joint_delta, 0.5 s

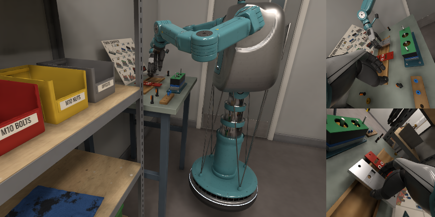R joints 82 34 -94 72 114 -50 -57, 539 -134 905, 0 0 -100, 15 99 0, 51, tips 15 12 124, 24 78 125, 6 78 125. L joints 67 50 -61 112 81 -66 -10, 455 147 1004, 0 2 -100, -42 91 2, 21, tips 15 -29 125, 23 -64 126, 6 -65 126. Torso joints 342. Base. Camera 294 1220 1210, 11 -92 -37, -99 -13 3

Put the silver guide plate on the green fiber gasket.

R559534464590469538632485t501517498i499494499m500492498 L500500500500500500500501t500500500i500500500m500500500
